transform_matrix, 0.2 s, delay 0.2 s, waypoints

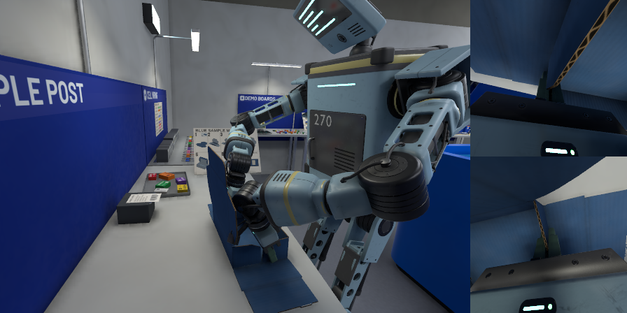R 422 -109 28, 20 0 -98, -1 -100 0, 2. L 363 142 18, -38 1 -93, -2 -100 0, 2. Base. Camera 658 644 460, -31 -92 -25, -95 32 3
right matrix: 0.979 -0.011 0.201 0.422 -0.011 -1.000 -0.001 -0.109 0.201 -0.001 -0.980 0.028; gripper: 0.002
left matrix: 0.926 -0.024 -0.378 0.363 -0.023 -1.000 0.007 0.142 -0.378 0.002 -0.926 0.018; gripper: 0.002
base: 0.000 0.000 0.000

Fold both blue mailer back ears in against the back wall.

right matrix: 0.980 -0.010 0.197 0.424 -0.010 -1.000 -0.002 -0.109 0.197 0.000 -0.980 0.027; gripper: 0.030
left matrix: 0.916 -0.020 -0.400 0.362 -0.018 -1.000 0.010 0.143 -0.400 -0.002 -0.917 0.012; gripper: 0.000
